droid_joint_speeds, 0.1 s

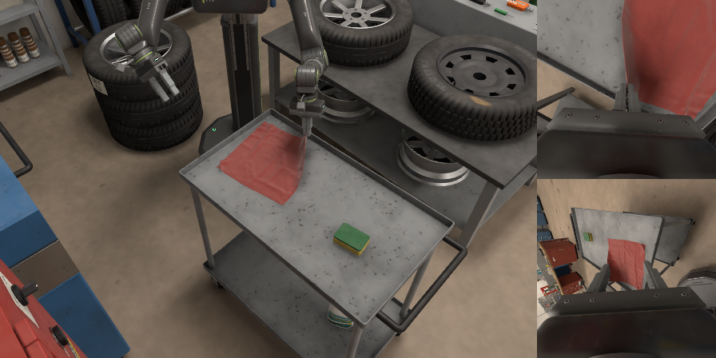R joints 43 16 99 49 -103 61, 624 -135 1070, 39 55 -74, -35 -66 -67, 60. L joints 30 18 90 16 -107 -11, 587 308 886, 20 4 -98, -28 -95 -10, 2. Torso joints 746. Camera 1772 280 2001, -65 -6 -76, -6 100 -3

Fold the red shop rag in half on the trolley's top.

[0.00, 0.00, -0.01, 0.00, 0.00, 0.00, 0.45, -0.13, -0.11, 0.55, -0.06, -0.19, -0.49, 1.00, 0.000]
